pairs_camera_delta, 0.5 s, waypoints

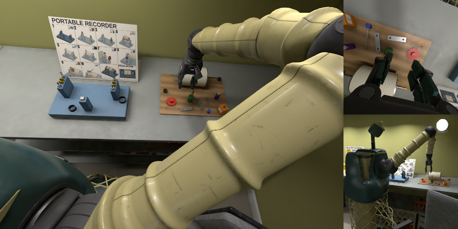R 72 -156 786, -13 49 86, -99 -5 -12, 50. Base. Camera 752, 11 -50 -86

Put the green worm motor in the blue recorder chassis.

position x=+48 y=+7 z=+20 rotation rx=+0.1 ry=+0.5 rz=-0.2
